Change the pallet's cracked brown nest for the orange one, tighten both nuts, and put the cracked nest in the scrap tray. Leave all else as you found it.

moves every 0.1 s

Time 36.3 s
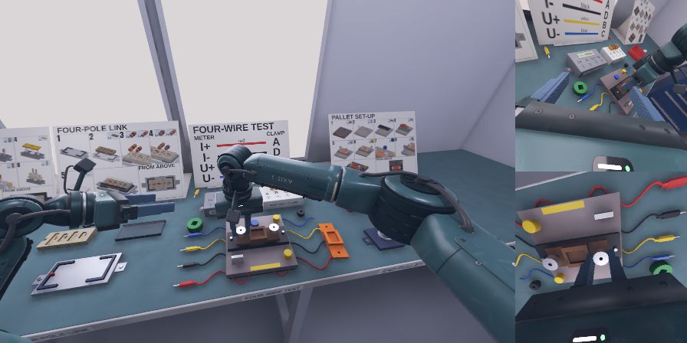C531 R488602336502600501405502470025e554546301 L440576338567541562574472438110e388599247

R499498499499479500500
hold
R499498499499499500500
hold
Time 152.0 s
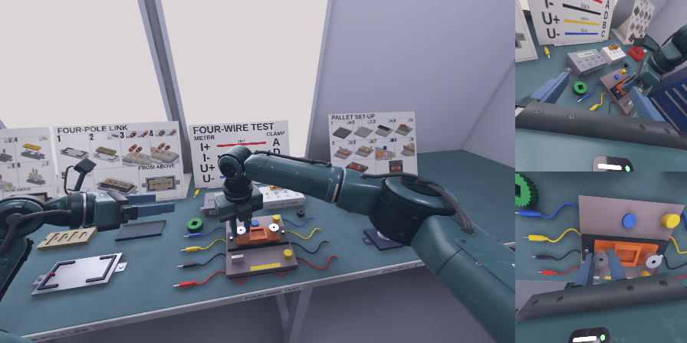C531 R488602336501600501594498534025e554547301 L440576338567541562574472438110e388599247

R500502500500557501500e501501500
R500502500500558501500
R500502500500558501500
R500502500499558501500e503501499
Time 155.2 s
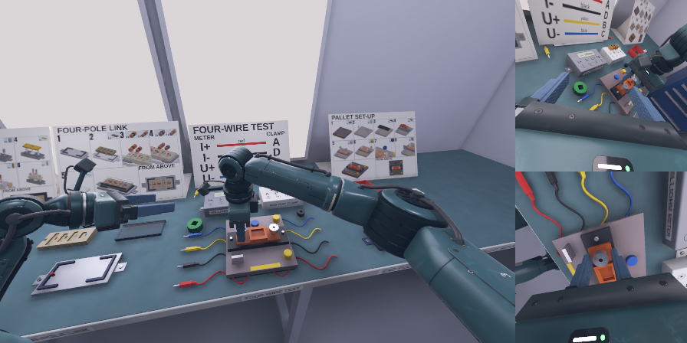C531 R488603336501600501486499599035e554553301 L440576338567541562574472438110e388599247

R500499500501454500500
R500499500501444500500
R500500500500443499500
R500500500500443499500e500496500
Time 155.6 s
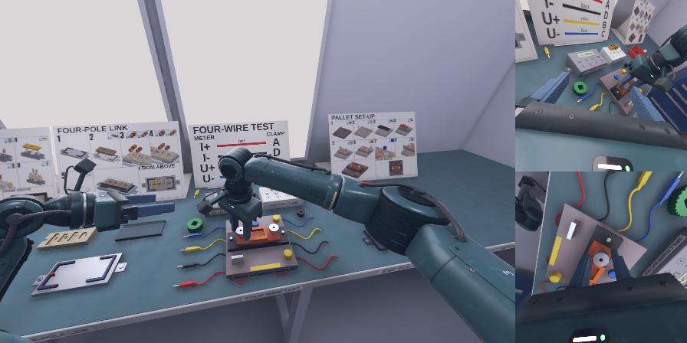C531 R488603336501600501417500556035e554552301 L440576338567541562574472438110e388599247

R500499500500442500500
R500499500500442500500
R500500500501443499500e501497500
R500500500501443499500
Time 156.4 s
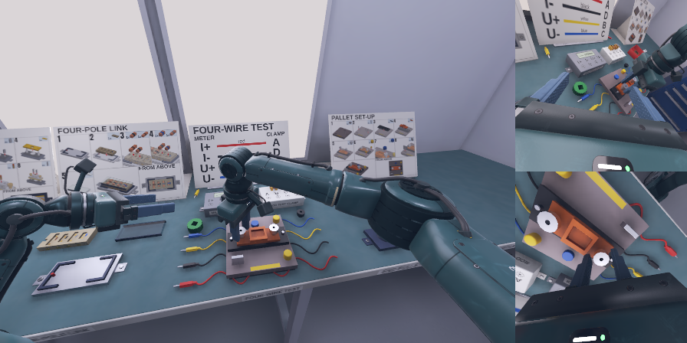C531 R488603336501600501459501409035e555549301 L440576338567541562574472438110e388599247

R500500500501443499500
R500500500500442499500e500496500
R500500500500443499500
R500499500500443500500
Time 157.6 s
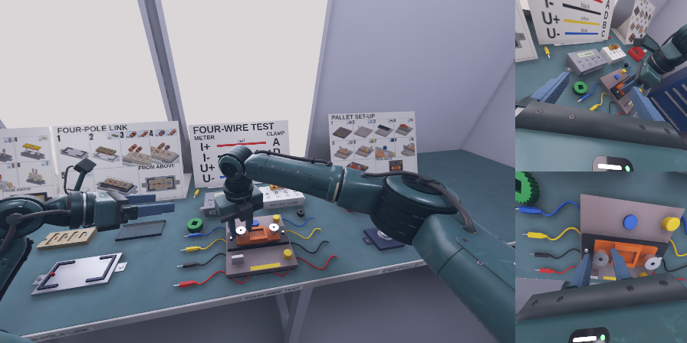C531 R488602336501600501585499553035e555546301 L440576338567541562574472438110e388599247

R500500500500488500500
hold
hold
R500500499500501500465
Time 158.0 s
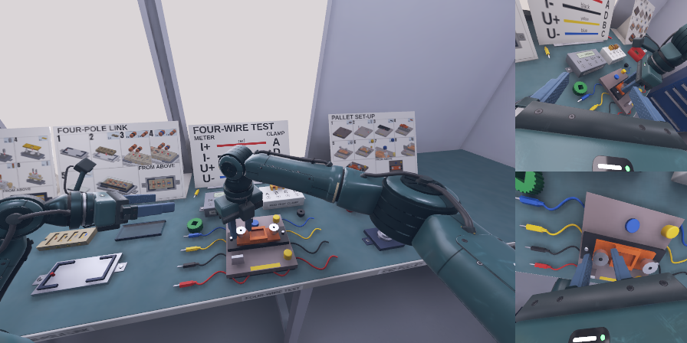C531 R488602336501600501582499557035e555547301 L440576338567541562574472438110e388599247

hold
R500500500
hold
R500500501500504500500
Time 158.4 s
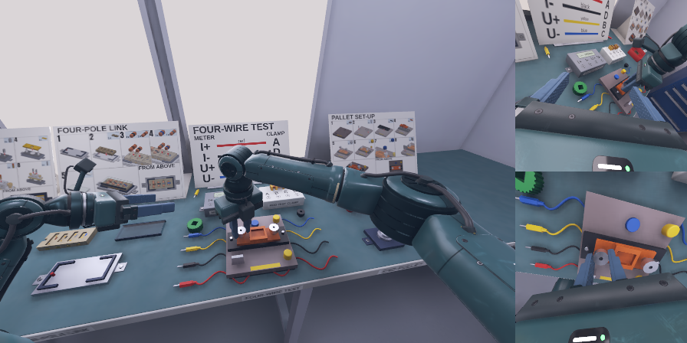C531 R488602336501600501583499556026e555547301 L440576338567541562574472438110e388599247

R500500501500524500500
R500500501500546500500
R500500501500556500500e499501500
R500500501500557501500
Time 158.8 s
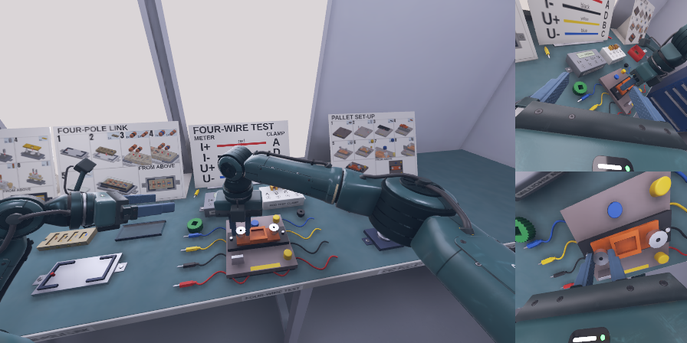C531 R488602336501600501600499492025e554547301 L440576338567541562574472438110e388599247

R500500501500558501500e501500500
R500500501500558501500
R500500501500558501500
R500500501500557501500e500502500
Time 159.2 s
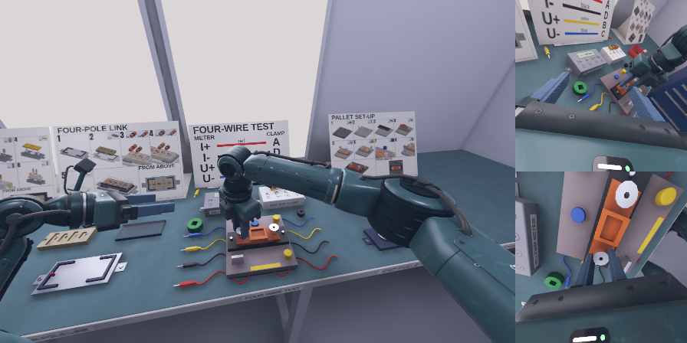C531 R488602336502600501558500418025e554548301 L440576338567541562574472438110e388599247

R501500501500557501500
R501500501500558501500e502500500
R501500500500558501500
R501500500500557501500
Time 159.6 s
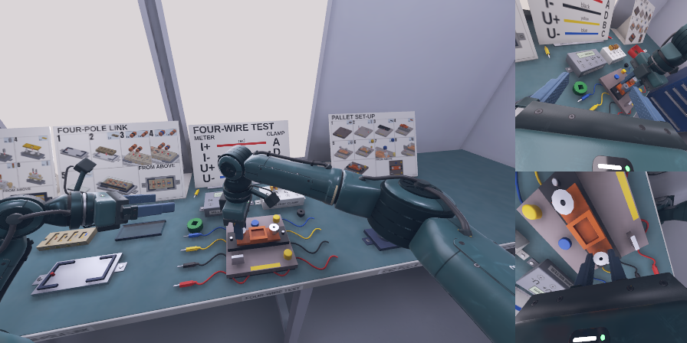C531 R488602336501600501474501403025e554548301 L440576338567541562574472438110e388599247

R501500500500557501500e502502500
R501500500500557501500
R501500500500557500500
R501500500499557500500e499501500
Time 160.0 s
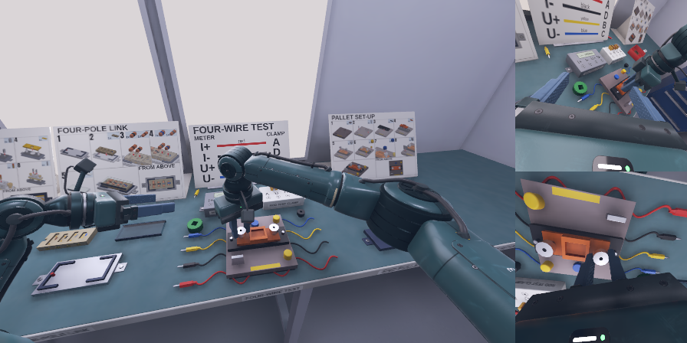C531 R488602336501600501409502458025e554550301 L440576338567541562574472438110e388599247

R501501500499557501500
R501501500500557501500
R500500500500557501500e501501500
R500500500500558501500
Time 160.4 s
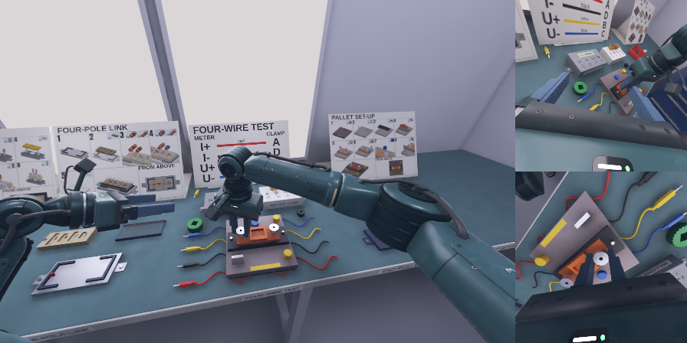C531 R488602336502600501409501542025e554550301 L440576338567541562574472438110e388599247

R500501500500558501500
R500501500500557501500
R500501500500557502500e503501500
R500501500500553502500
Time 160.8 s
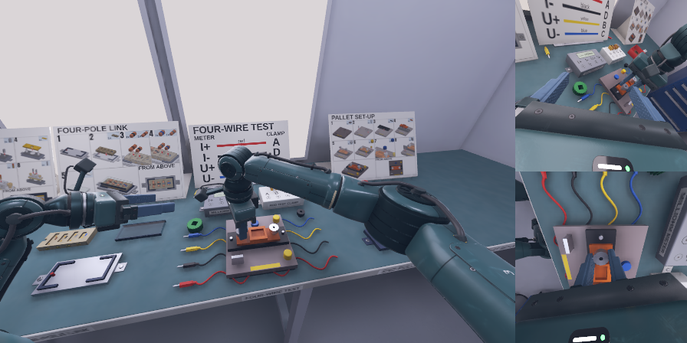C531 R488602336501600501473499596025e554551301 L440576338567541562574472438110e388599247

R500501500500533501500
R500500500500512500500
hold
hold
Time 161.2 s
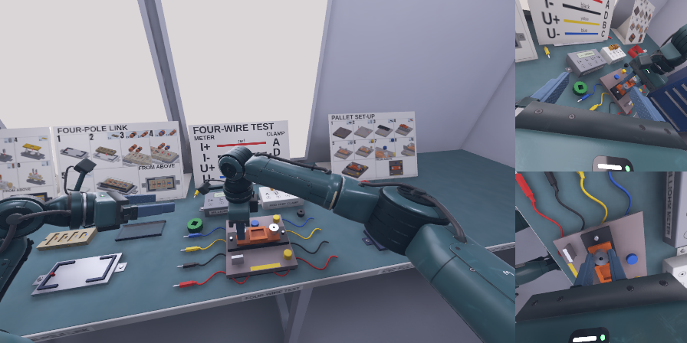C531 R488602336501600501493499600025e554552301 L440576338567541562574472438110e388599247

R500500500500500500510
hold
hold
hold
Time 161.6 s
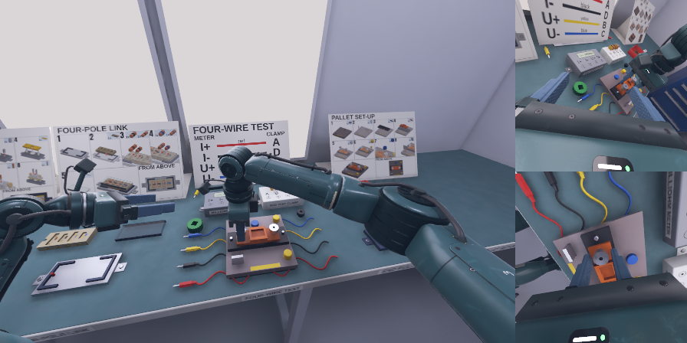C531 R488602336501600501493499600035e554552301 L440576338567541562574472438110e388599247

R500500500501495500500
R500500500501475500500
R500500500500454500500
R500500500500445500500
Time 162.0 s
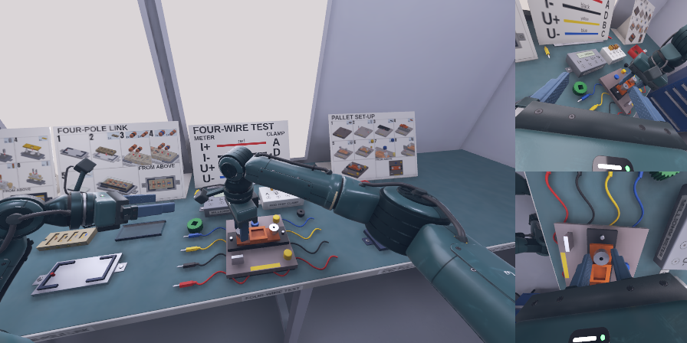C531 R488602336501600501448499586035e554552301 L440576338567541562574472438110e388599247

R500500501500444499500e500495500
R500500500500443499500
R499500500500443500500
R500500500500443500500e501497500
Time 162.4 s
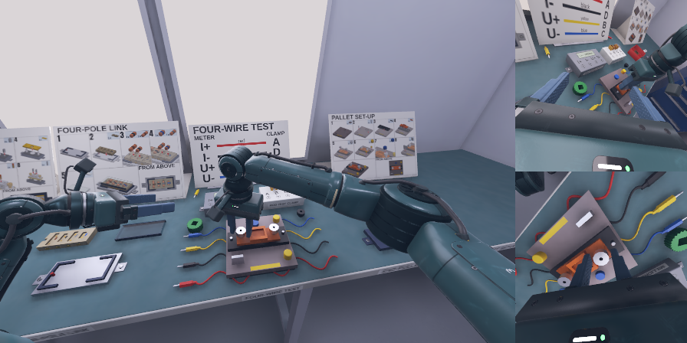C531 R488602336501600501401500515035e554551301 L440576338567541562574472438110e388599247

R500500500501443499500
R500500500501443499500
R500500500500442500500
R500500500500442500500e499496501
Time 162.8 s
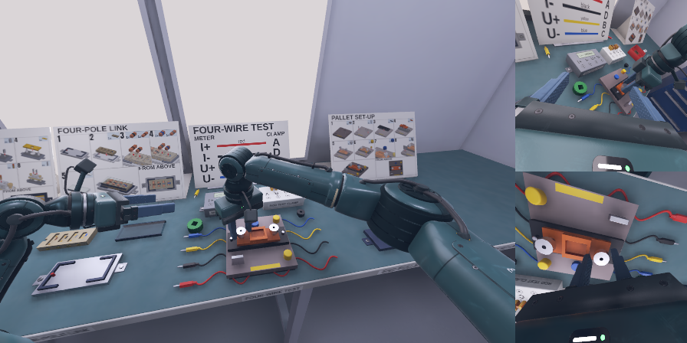C531 R488603336501600501425501434035e555550301 L440576338567541562574472438110e388599247

R500500500500443499500
R500500500501443499500
R500500500500442500500
R500500500500443500500e499496501
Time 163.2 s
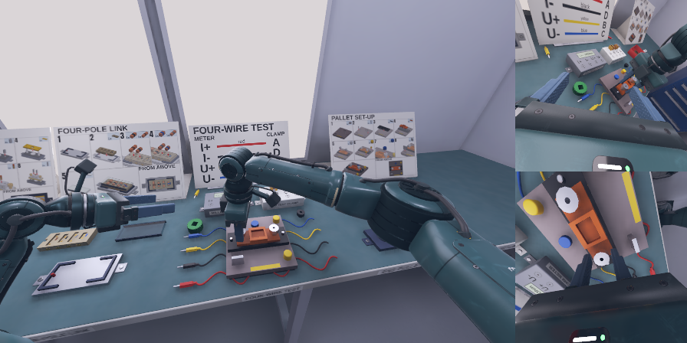C531 R488603336501600501502501400035e555549301 L440576338567541562574472438110e388599247

R500500500501443499500
R500500500501443499500
R500499500500443500500
R500500500500442500500e501498500
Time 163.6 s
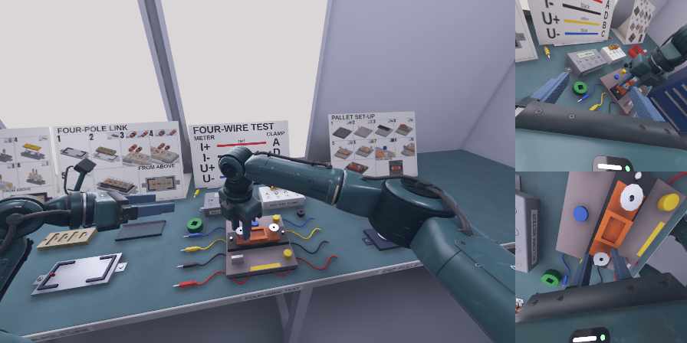C531 R488602336501600501578500437035e555548301 L440576338567541562574472438110e388599247

R500500500501443499500
R500500500501443499500
R500500500500442499500e499499500
R500500500500443500500
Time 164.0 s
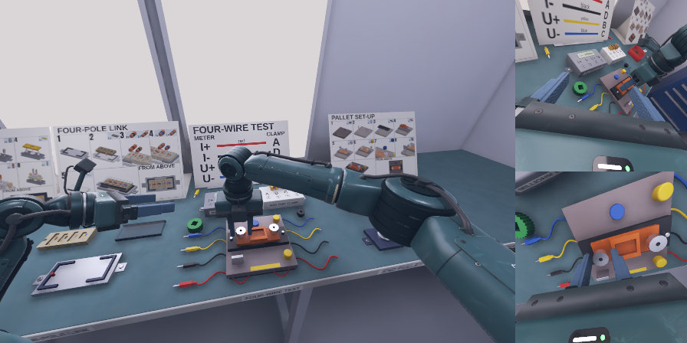C531 R488602336501600501598498520035e554547301 L440576338567541562574472438110e388599247

R499500500500447500500
R500500500500467500500e501496500
R500500500500489500500
hold
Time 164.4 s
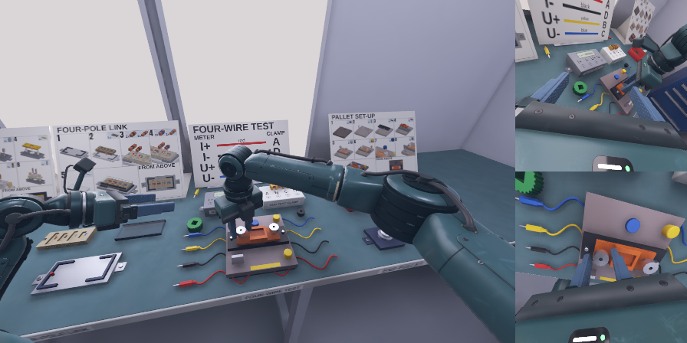C531 R488602336501600501582499557035e555546301 L440575338567541562574472438110e388599247

hold
R500500500500500500465
hold
hold
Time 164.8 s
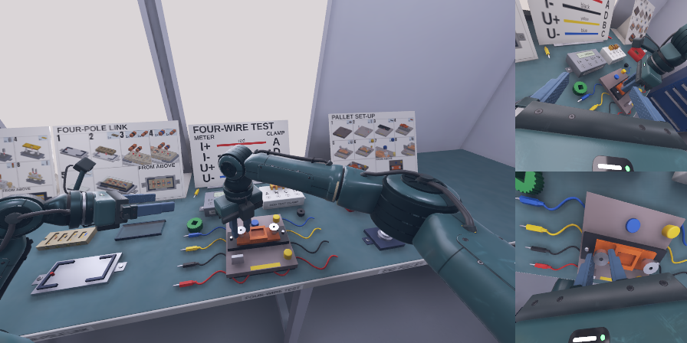C531 R488602336501600501582499557026e555546301 L440575338567541562574472438110e388599247

hold
R500500500500504500500
R500500500500525500500
R500500500500546500500
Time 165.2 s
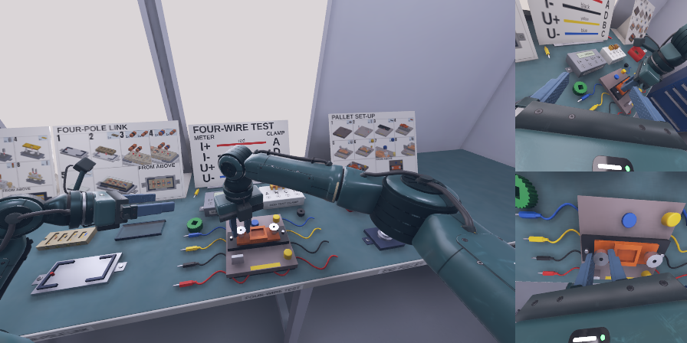C531 R488602336501600501594499533025e555546301 L440575338567541562574472438110e388599247

R500500500500555500500
R500500500500557501500
R500500500500557501500e501500500
R500500500500557501500
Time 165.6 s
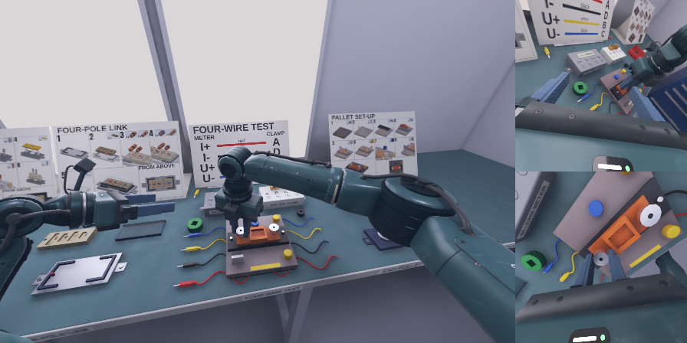C531 R488602336502600501587499450025e554548301 L440576338567541562574472438110e388599247

R500500500500558501500
R500500500500558501500e501501500
R500500500500558502500
R500500500500557502500
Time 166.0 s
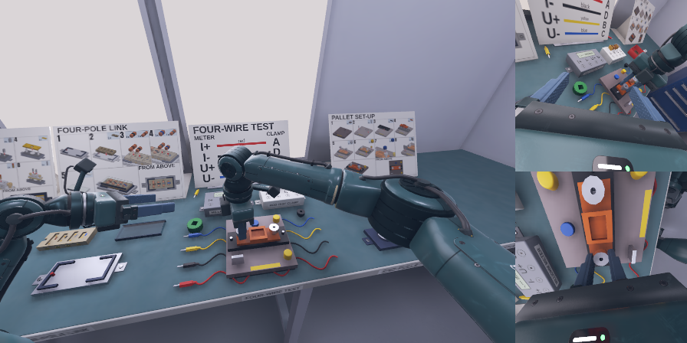C531 R488602336501600501518501402026e554548301 L440576338567541562574472438110e388599247

R500500500500557501500e501502500
R500500500500558501500
R500500500500557501500e501501500
R500500500500557501500
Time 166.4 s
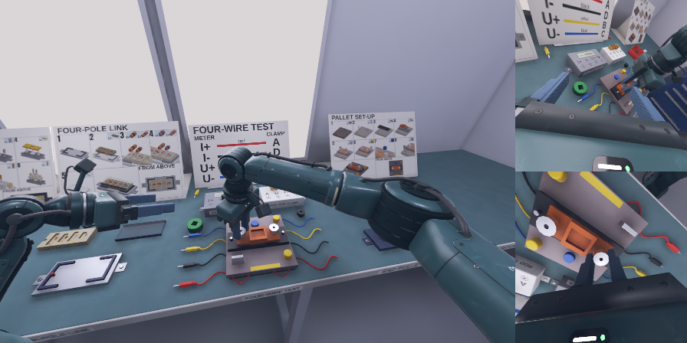C531 R488603336501600501436502423025e555549301 L440576338567541562574472438110e388599247

R500500501500557501500
R500500501500557501500e500501500
R500500501500558501500
R500500501500558501500
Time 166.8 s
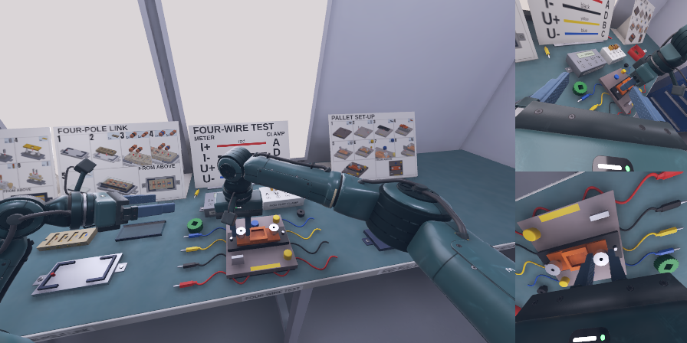C531 R488603336502600501400502500025e554550301 L440576338567541562574472438110e388599247

R500500501500558502500e502502500
R500500501500557502500
R500500501500558501500
R501500501500558501500e501503500
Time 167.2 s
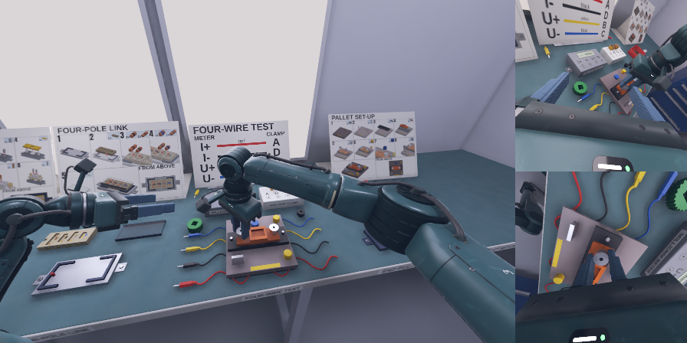C531 R488602336502600501436500577025e554551301 L440576338567541562574472438110e388599247

R501501501500557501500
R501501501500553501500
R501501501500533501500
R501500500501512500500
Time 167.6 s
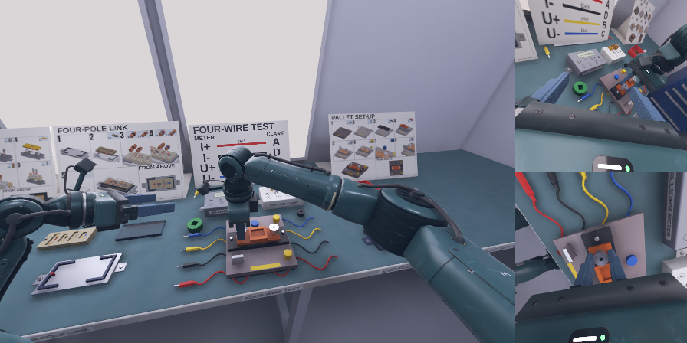C531 R488602336501600501492499600025e554553301 L440576338567541562574472438110e388599247

R501500500501502500500
hold
R501500500500499500510
hold
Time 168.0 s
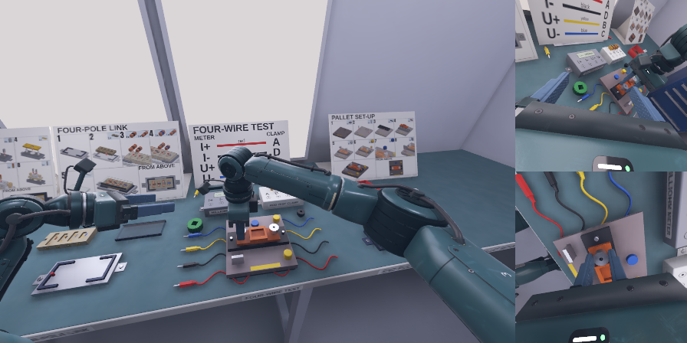C531 R488602336501600501493499600031e554553301 L440576338567541562574472438110e388599247

hold
hold
R499501500501496500500
R500501500501476500500e501494501
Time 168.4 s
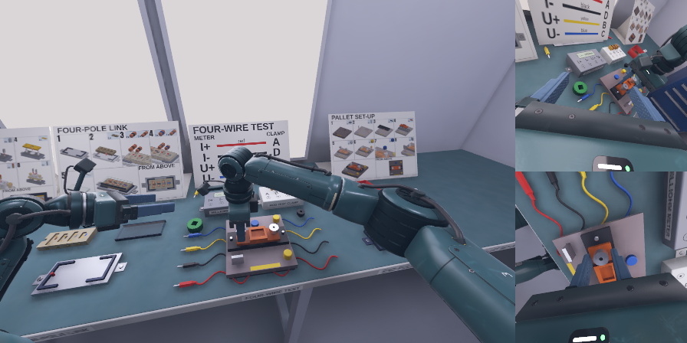C531 R488603336501600502485499599035e554553301 L440576338567541562574472438110e388599247

R500500500500454500500
R500499500500444500500
R500500500500443499500
R500500500500443499500
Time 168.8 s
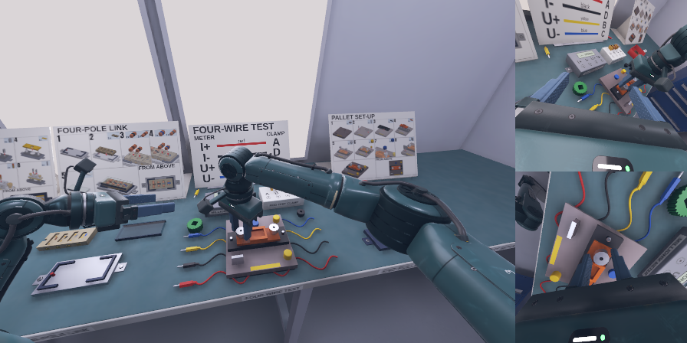C531 R488603336501600501417500556035e554551301 L440576338567541562574472438110e388599247

R499500500500443500500e501495500
R499500500500443500500
R500500500501442499500
R500500500501443499500
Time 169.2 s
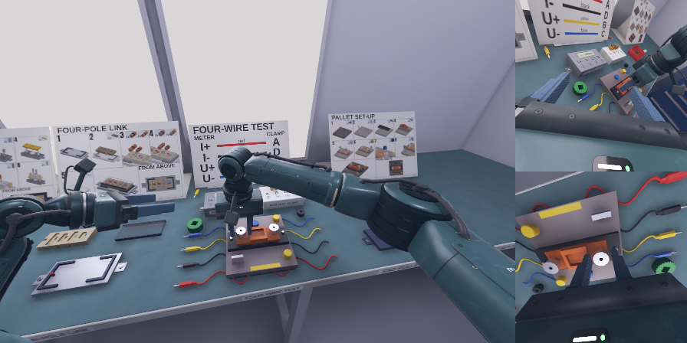C531 R488603336501600502404501473035e554550301 L440576338567541562574472438110e388599247

R500500500500442500500e501497500
R500500500500442500500
R500499500500443499500
R500500500500443499500
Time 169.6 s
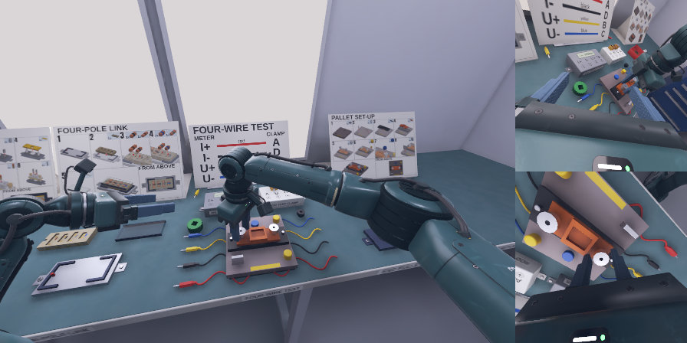C531 R488603336501600501459501409035e554549301 L440576338567541562574472438110e388599247

R500500500501443500500e500496501
R500500500501443500500
R500500500500443499500
R500500500500443499500
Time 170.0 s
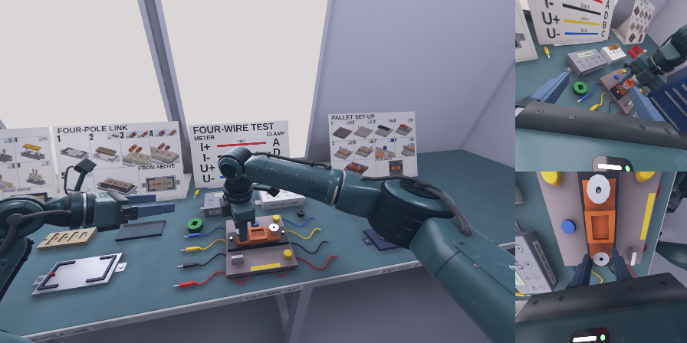C531 R488603336501600501544500410035e554548301 L440576338567541562574472438110e388599247

R500500500501442500500e500496501
R500500500501443500500
R500500500500443499500
R500500500500443499500
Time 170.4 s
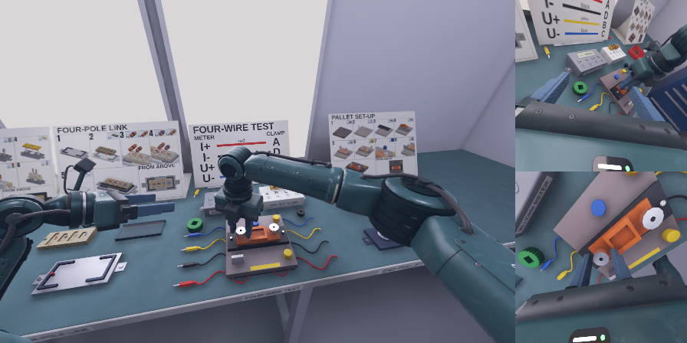C531 R488602336501600501597499476035e554547301 L440576338567541562574472438110e388599247

R500500500500443500500e501496500
R500500500501443500500
R500500500501447500500
R500500500500467500500
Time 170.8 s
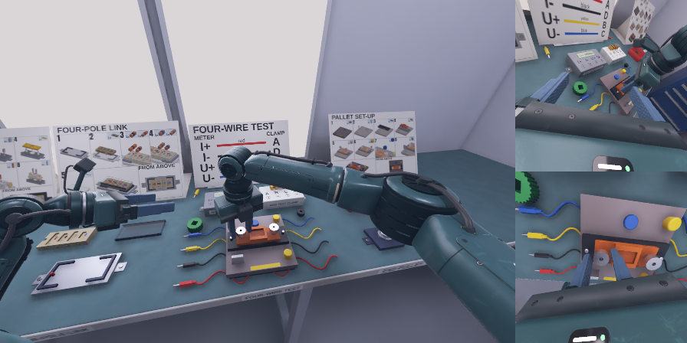C531 R488602336501600501585499553035e555547301 L440576338567541562574472438110e388599247

R500500500500488500500
R500500500
hold
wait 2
R500500500500500500465
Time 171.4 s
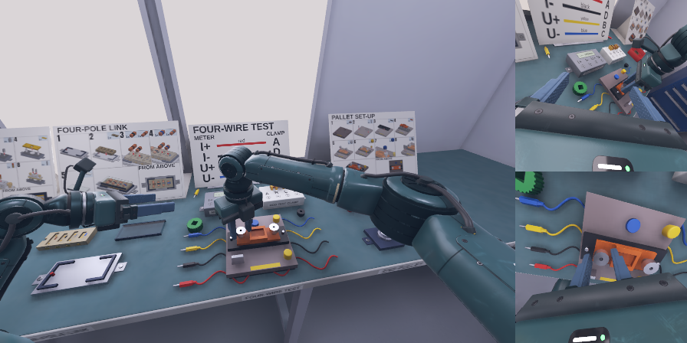C531 R488602336501600501582499557035e555547301 L440576338567541562574472438110e388599247

hold
hold
hold
R500500500500513500500
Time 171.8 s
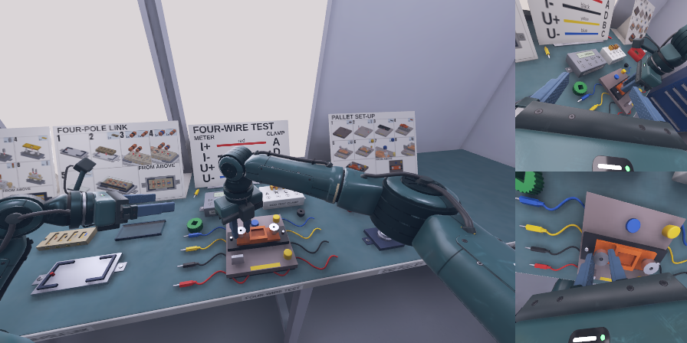C531 R488602336501600501582499557026e555547301 L440576338567541562574472438110e388599247

R500500500500536500500
R500500500499552500500e498500500
R500500500499557501500
R500500500500557501500
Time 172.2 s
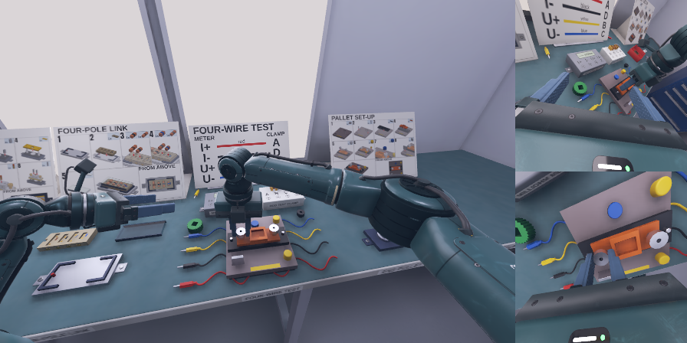C531 R488603336501600501600499492025e555548301 L440576338567541562574472438110e388599247

R500500500500558501500e501501500
R500500500500558501500
R500500500500557501500e501501500
R500500500500557501500
